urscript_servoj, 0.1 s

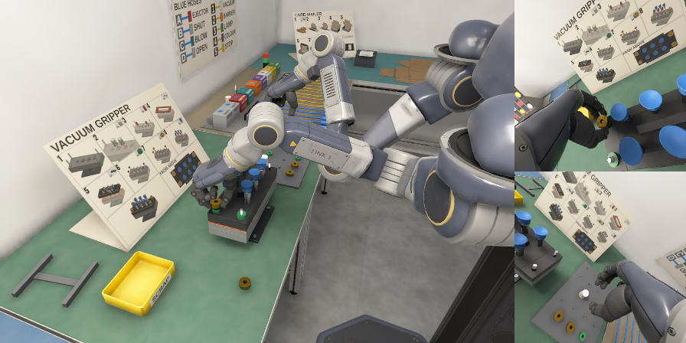R joints -21 50 45 111 -14 -115 -43, 490 -248 993, 1 0 -100, 98 21 1, 32, tips 15 23 124, 24 70 125, 7 70 126, -10 40 66, -21 39 60. L joints -70 61 72 102 -58 -75 -9, 514 95 936, -1 0 -100, -97 -24 1, 18, tips 14 -30 124, 24 -63 125, 6 -63 125, -9 -40 62, -21 -39 56. Torso joints 555. Base. Camera 210 572 1411, 32 -75 -57, -92 -40 0
servoj([-0.3688, 0.8705, 0.7778, 1.9318, -0.2514, -2.0097, -0.7590]) # right
rq_move(169) # right
set_thumb([0.015, 0.023, 0.124]) # right
set_index([0.024, 0.070, 0.125]) # right
set_middle([0.007, 0.070, 0.126]) # right
set_ring([-0.010, 0.040, 0.066]) # right
set_little([-0.021, 0.039, 0.060]) # right
servoj([-1.2157, 1.0723, 1.2569, 1.7884, -1.0165, -1.3157, -0.1489]) # left
rq_move(208) # left
set_thumb([0.014, -0.030, 0.124]) # left
set_index([0.024, -0.063, 0.125]) # left
set_middle([0.006, -0.063, 0.125]) # left
set_ring([-0.009, -0.040, 0.062]) # left
set_little([-0.021, -0.039, 0.056]) # left
set_torso([0.555])
set_base([0.000, 0.000, 0.0000])

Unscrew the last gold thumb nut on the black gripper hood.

servoj([-0.3686, 0.8705, 0.7782, 1.9310, -0.2509, -2.0090, -0.7589]) # right
set_thumb([0.015, 0.024, 0.124]) # right
set_middle([0.007, 0.071, 0.126]) # right
set_ring([-0.010, 0.040, 0.065]) # right
servoj([-1.2403, 1.0976, 1.2135, 1.6508, -1.3569, -1.3341, 0.4223]) # left
rq_move(247) # left
set_thumb([0.018, -0.047, 0.118]) # left
set_index([0.022, -0.053, 0.122]) # left
set_middle([0.005, -0.053, 0.121]) # left
set_ring([-0.009, -0.040, 0.059]) # left
set_little([-0.020, -0.040, 0.054]) # left
